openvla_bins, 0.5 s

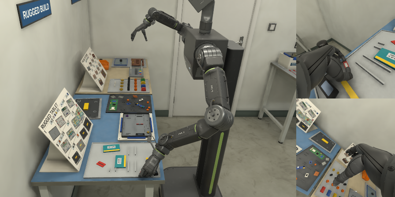R -62 -418 1709, -3 89 46, -100 0 -6, 81, tips 13 -10 103, 18 89 104, 3 89 105, -11 90 102, -24 88 86. L -36 366 1180, -50 68 53, 31 -43 85, 12, tips 15 -21 91, 15 -55 92, 5 -37 56, -8 -35 51, -18 -34 46. Base. Camera 875, 3 -89 -46

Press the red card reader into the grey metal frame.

128 128 128 128 128 128 255 128 128 128 128 128 128 128 128 128 128 128 128 128 128 128 125 99 132 127 143 135 0 128 128 128 128 128 128 128 128 128 128 128 128 128 128 128 128 128 128
